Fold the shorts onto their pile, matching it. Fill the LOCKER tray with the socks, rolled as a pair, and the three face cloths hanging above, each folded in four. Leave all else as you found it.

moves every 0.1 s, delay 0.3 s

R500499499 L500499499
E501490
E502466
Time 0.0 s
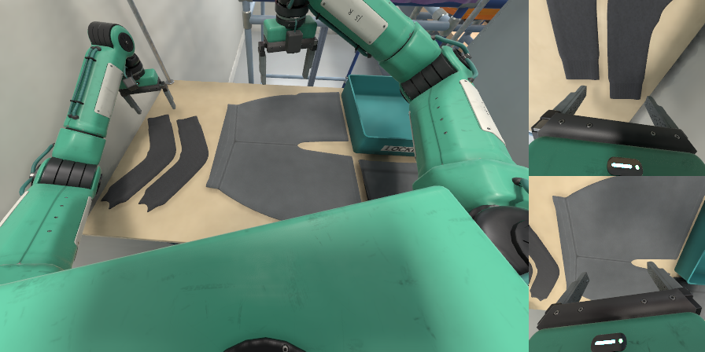C561 R513577369500600500598500521110e593561342 L401613382500600500402500479110e383594298 E487560

E504433
E505400
E507377
E507369
E507378
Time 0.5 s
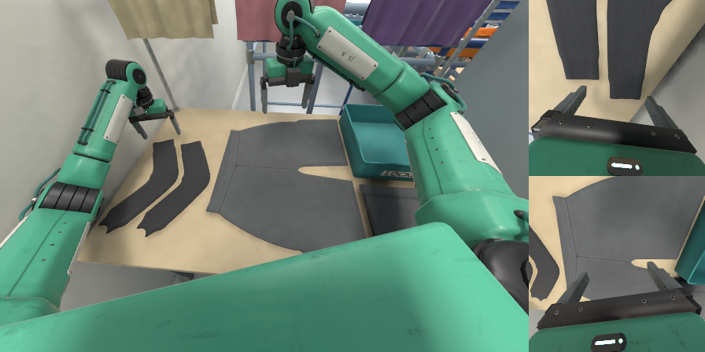C551 R514580366500600500598500520110e594564339 L402616381500600500402500480110e384598297 E488550

E506401
E504436
hold
hold
hold
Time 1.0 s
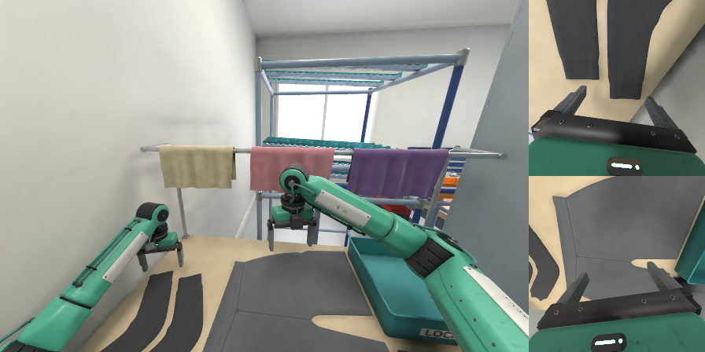C515 R519594363500600500599500517110e598578332 L408630381500600500401500483110e386612298 E490514

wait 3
E499501
E486513
E459539
E425571
E398597
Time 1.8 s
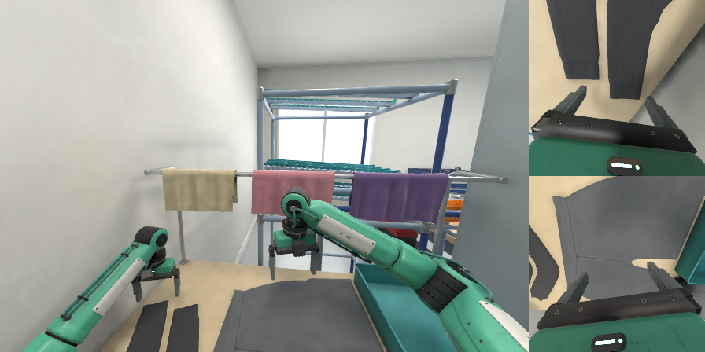C511 R520596363500600500599500516110e599580332 L409632382500600500401500484110e387613299 E490510

E384610
E389605
E412583
E446551
hold
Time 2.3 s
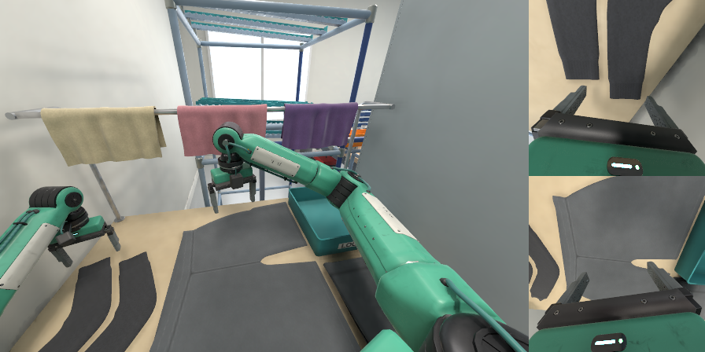C532 R467587361500600500585500552110e551571363 L357624337500600500415500448110e368605252 E468531

hold
hold
hold
hold
hold
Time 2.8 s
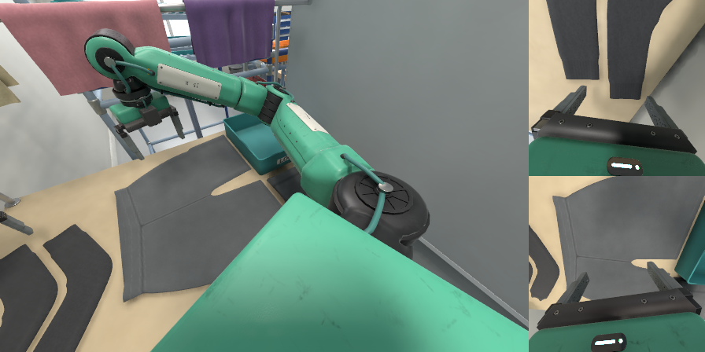C549 R428581348500600500565500576110e508565375 L330617291500600500435500424110e366599213 E450548

B500500498
B500500489
B500500473
B500500456
B500500444
B500500439
B500500438
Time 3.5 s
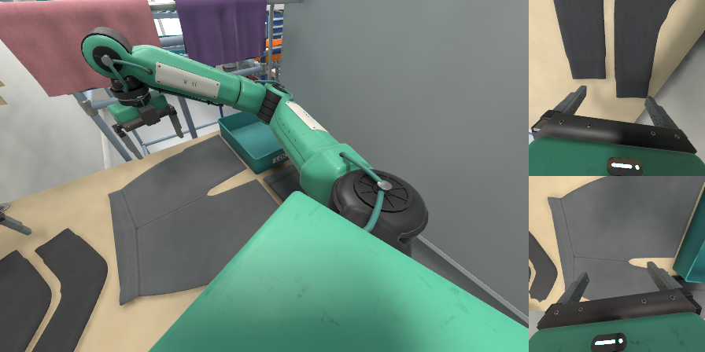C549 R427581348500600500565500576110e507565375 L330617290500600500435500424110e367599213 E450548

B500500445
B500500457
B500500474
R500499498
hold
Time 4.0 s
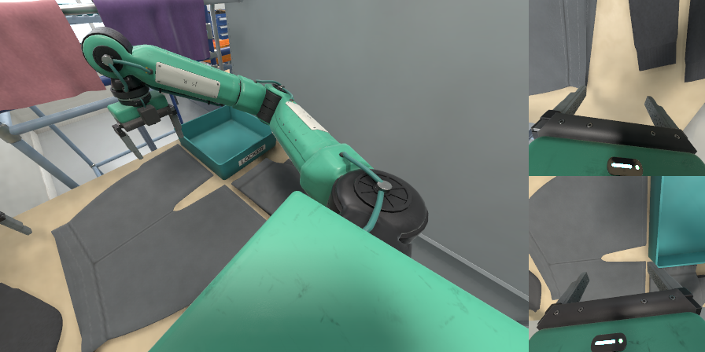C549 R427581347500600500565500576110e507565375 L330617290500600500435500424110e366598212 E450548

hold
hold
hold
hold
hold
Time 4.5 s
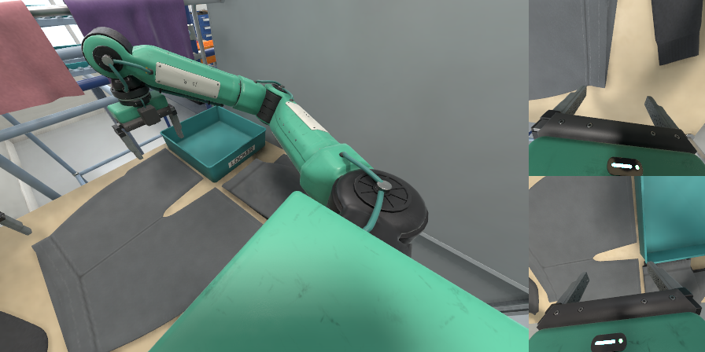C549 R427581347500600500565500576110e507565375 L330617290500600500435500424110e367598213 E450548

R501500499e500499500 L501500499e501497501
Re501497500 Le502495501
Re501496500 Le502494501
Re501496500 Le502493500
Re501495500 Le502492500
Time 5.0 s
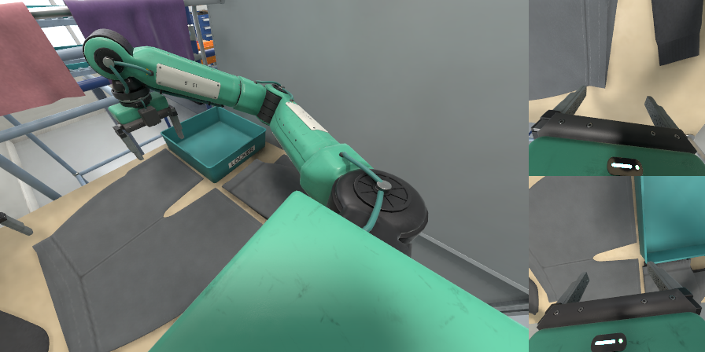C549 R427582347500600500565500576110e507566375 L330619290500600500435500424110e367599212 E450548

Re502493500 Le503490500
Re502492500 Le503490500
Re503491500 Le503488500
Re503491499 Le504488499
Re503490499 Le504486500
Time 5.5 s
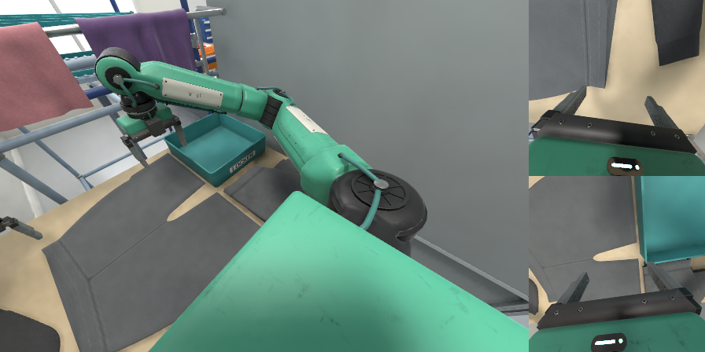C549 R427590347500600500565500576110e509570375 L330626290500600500435500424110e368603211 E450548

Re503490499 Le504486500
Re503490499 Le504486500
Re503489499 Le504486501
Re502489499 Le504485501
Re502489499 Le504485501
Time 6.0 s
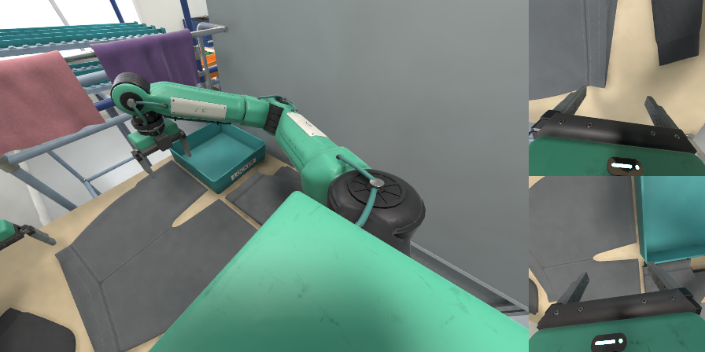C549 R427601347500600500565500576110e511575375 L330637290500600500435500424110e370608210 E450548

Re502489498 Le504486502
Re502489498 Le504486502
Re502489498 Le504485502
Re501490498 Le504486503
Re501492498 Le503488503
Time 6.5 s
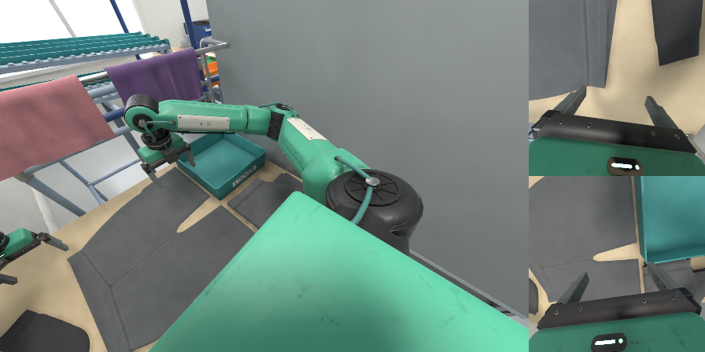C549 R427611347500600500565500576110e513580374 L330647290500600500435500424110e372611209 E450548

Re500493499 Le503490503
Re500494499 L500498499e502491503
R501498499e499495499 Le502492503
R501498499e499497499 L501498499
Re498498499
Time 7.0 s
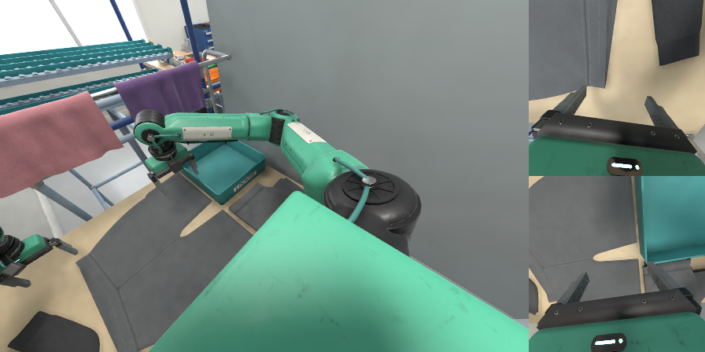C549 R427621347500600500565500576110e515584374 L330658290500600500435500424110e374614208 E450548

hold
hold
hold
R493502475492498510460 L502499499500496500460
R487506450484496519460 L504500499500493500460
R487503438479496521460 L505500499500492500460
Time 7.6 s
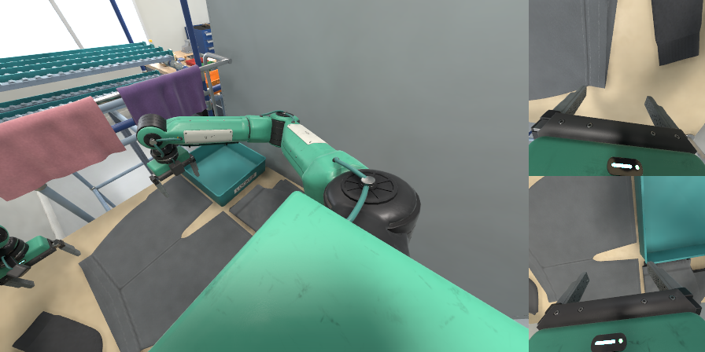C549 R427624347500600500565500576110e515585373 L330660290500600500435500424110e374615208 E450548

R488496436477498520468 L505499499500491500468
R490488436474500519500 L505500498500491500500
R493482438472501518500 L505501498500491500500
R495475441471502517500 L505501498500491500500
R496468446470503516500 L505500499500492500500
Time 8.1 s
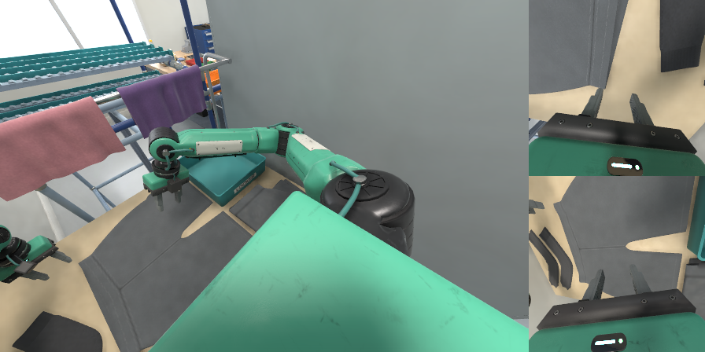C549 R421625324473592472556538573044e521596371 L331660290500600500444500417044e375616208 E450548

R497465455470504514500 L505500499500492500500
R498464463471505511500 L505500499500491500500
R499464471472506509500 L505500499500491500500
R499463478472506508500 L505500499500492500500
R499462485472506508500 L505500499500492500500
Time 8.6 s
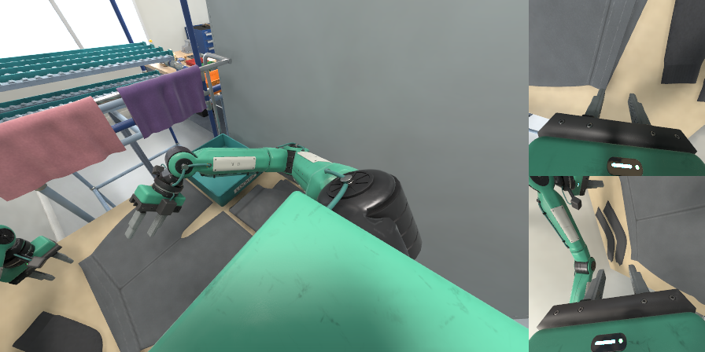C549 R418611295447555435540583538044e528612364 L334661290500600500459500409044e377618208 E450548

R500460491472507507500 L504500500500491500500
R500460497472507505500 L504501500500491500500
R500461503471507505500 L505501499500492501500
R500462509470508505500 L505500498500492501500
R500464514470508504500 L505500498500491500500
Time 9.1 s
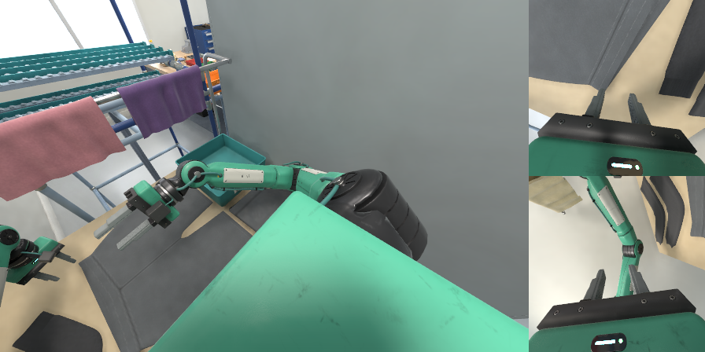C549 R417592285434509425528595487044e532626354 L336662290501600500474500403044e378621208 E450548

R500467520470508503500 L505500499500491500500
R500470526469508502500 L505500499501492500500
R501474532469508502500 L505500499501492500500
R502478536468508502500 L505501499500491500500
R502483539468508502500 L505501499500491500500
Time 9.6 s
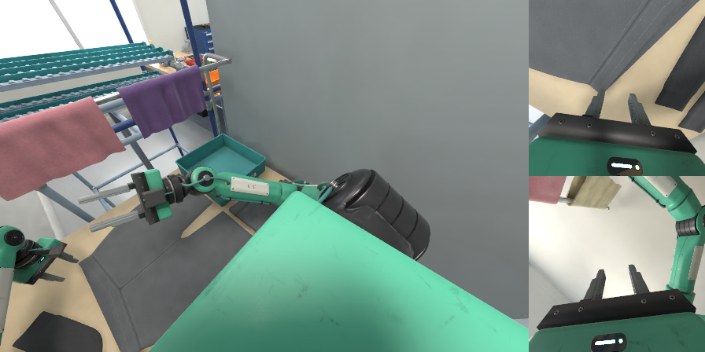C549 R416573291425467442516575436044e535638341 L338662289500600499491499400044e380623208 E450548

R502488542468508501500 L504500499500492500500
R503494546467508501500 L504500499500492500500
R503500548467508501500 L505500500500491500500
R501510547467507498500 L506501499500491500500
R498520545467506495500 L505501499500491500500
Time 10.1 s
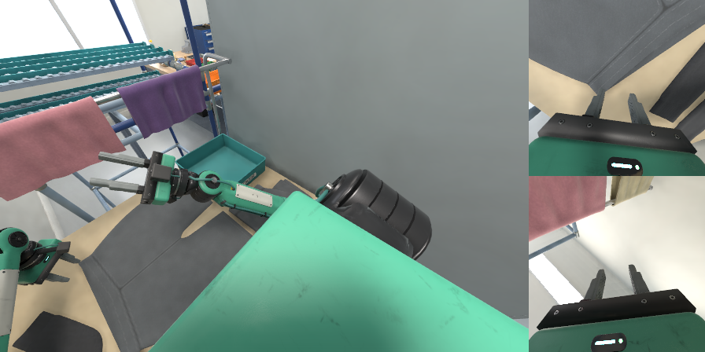C549 R417563312421442481503527404044e537647328 L340663289500600500506500400044e382626208 E450548

R497529543467506493500 L505500499500491500500
R497535541467505492500 L504500499500492500500
R497541539467505492500 L504500499500492500500e501501501
R497545536467506491500 L505500499500491500500e501501501
R498549531468506490500 L505500499500491500500
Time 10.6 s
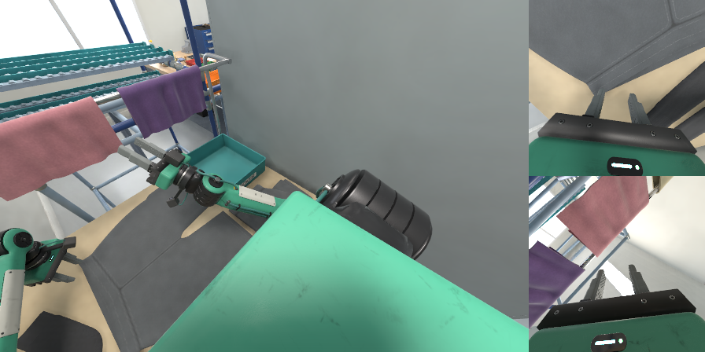C549 R417570337418449527490467406044e541647327 L342664289500600500523500403044e385628208 E450548

R500552528468506489500 L505501499500492500500
R502555524468507488500e495502497 L505501499500492500500
R503555519469507487500e492502496 L505500499500491500500
R505556513470507486500 L505500499500491500500
R508556510471508485500 L505500499500492500500
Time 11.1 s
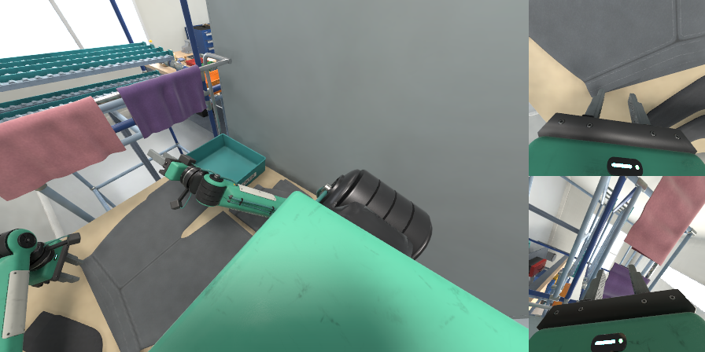C549 R416593354417484554475425439044e543647328 L344665289500600500537500407044e386630208 E450548

R511556505471509484500 L505501499500492500500
R513554501471509483500 L504501499500491500500
R516550496472509483500e483504494 L504500499500491500500
R519547492473509482500e481503493 L505500499500492500500
R522542489474509480500e480502495 L505501499500492500500
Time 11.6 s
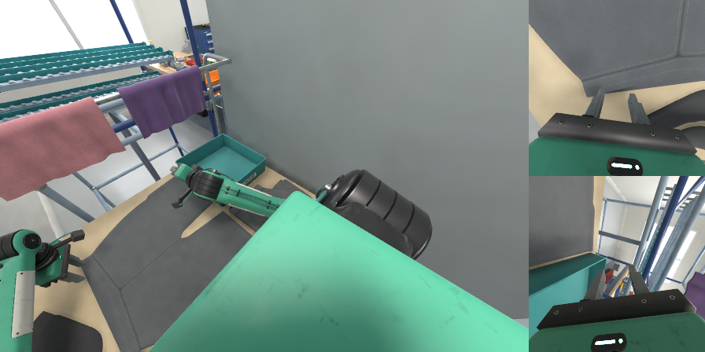C549 R419627363430542558447415498044e539648325 L347666289500600500553500415044e389632208 E450548

R525536487474509479500e478500497 L505501498500491501500
R527530485475509478500e477499498 L505500498500491501500
R527524484477508478500e477498499 L505500499500492500500
R524514487481506480500e479497501 L504500499500493500500
R518506489485504484500e489490517 L503500499500494500500
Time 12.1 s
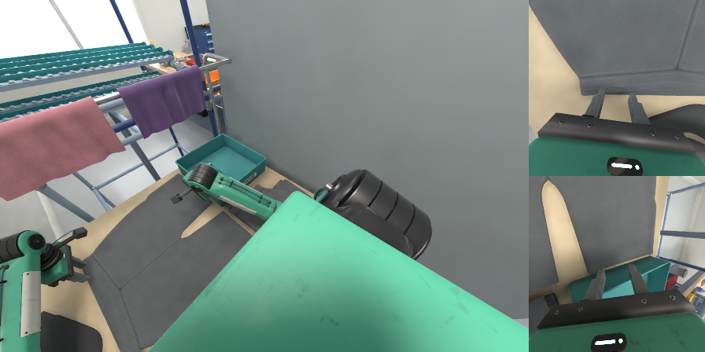C549 R428650360457582537428444541044e530650322 L349666289500600500565500424044e392634209 E450548

R516503490488504486500e508474549 L503500499500495500500
R515502494491504489500e514470552 L503500500500497500500
R510501499495502494500e508482528 L502499500
hold
hold
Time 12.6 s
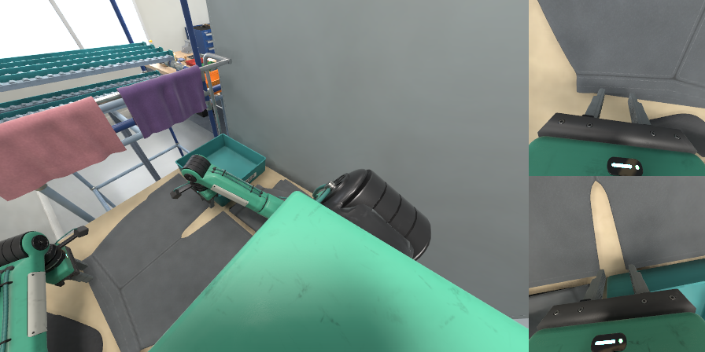C549 R441660352495600504423493563044e526645331 L351667288500600500575500434044e394636209 E450548

R500499499
hold
hold
R502499499 L501498500
hold
